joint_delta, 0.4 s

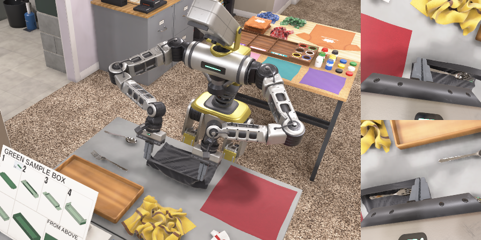R joints 78 32 -91 103 -119 80 -108, 478 -94 904, 31 0 -95, 5 -100 2, 2. L joints 71 43 -84 111 58 -81 72, 465 154 904, 31 -1 -95, 6 -100 3, 2. Torso joints 433. Base. Camera 1433 566 1952, -71 -38 -59, -50 86 5

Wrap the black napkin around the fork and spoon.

R484530467620379514606498 L465539475620367500593498 B500500500
